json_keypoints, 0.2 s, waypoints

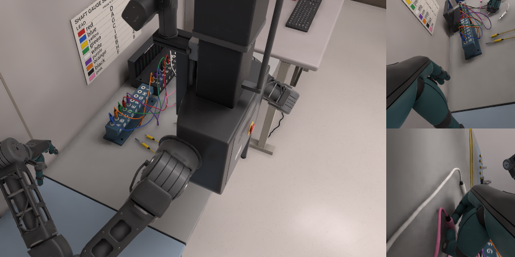R 280 -355 2, 64 29 -71, -41 91 0, 2, tips 17 34 107, 18 58 108, 6 43 74, -10 40 66. L 444 287 225, 0 0 -100, -34 94 0, 96, tips 15 12 123, 21 -106 124, 4 -106 125, -13 -107 122. Base. Camera -211 666 1148, 26 -60 -76, -90 -43 3
{"right": {"points": [203.2, -389.9, 87.3, 284.6, -365.1, 2.0, 275.5, -345.0, 2.0], "thumb": [16.8, 33.7, 106.8], "index": [18.3, 58.2, 107.9], "middle": [6.5, 43.3, 73.8], "ring": [-9.8, 40.0, 65.7]}, "left": {"points": [444.4, 286.3, 345.5, 424.4, 341.1, 225.6, 464.4, 232.2, 225.3], "thumb": [15.1, 12.0, 123.1], "index": [21.1, -105.7, 124.2], "middle": [4.0, -106.2, 125.3], "ring": [-12.5, -106.9, 121.5]}, "base": [0.0, 0.0, 0.000]}

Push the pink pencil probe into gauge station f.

{"right": {"points": [203.2, -390.1, 85.1, 284.1, -364.6, -0.4, 275.8, -346.3, -0.5], "thumb": [18.9, 43.6, 100.6], "index": [20.3, 48.8, 101.8], "middle": [6.5, 43.3, 71.3], "ring": [-9.8, 40.5, 63.2]}, "left": {"points": [444.2, 286.5, 345.5, 424.2, 341.3, 225.6, 464.2, 232.4, 225.3]}}
